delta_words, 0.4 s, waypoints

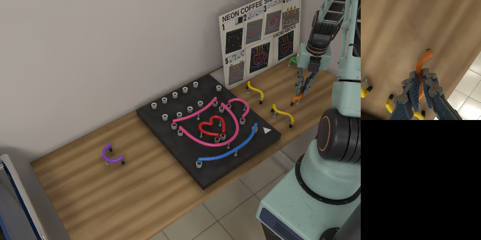R 433 860 909, 0 100 1, 98 0 -18, 9. Base. Camera 1695, 0 75 67, 100 0 0

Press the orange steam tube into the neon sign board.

R left 51 up 45 near 16 ccw 11 close 2 B500500500
